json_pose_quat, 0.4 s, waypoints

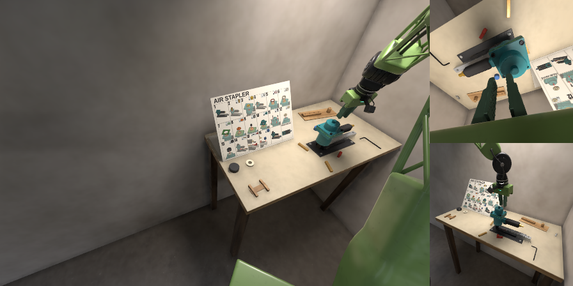R 848 -22 191, 15 11 -98, -61 79 0, 20. Base. Head 23 45. Camera 15 227 692, 65 28 -71, 40 -92 0
{"arm": {"position": [0.848, -0.022, 0.191], "rotation": [0.088, -0.319, 0.943, 0.029], "gripper": 0.020}, "base": [0.000, 0.000, 0.000], "head": [0.408, 0.784]}

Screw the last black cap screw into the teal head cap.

{"arm": {"position": [0.860, -0.013, 0.192], "rotation": [0.146, -0.077, 0.986, 0.009]}}
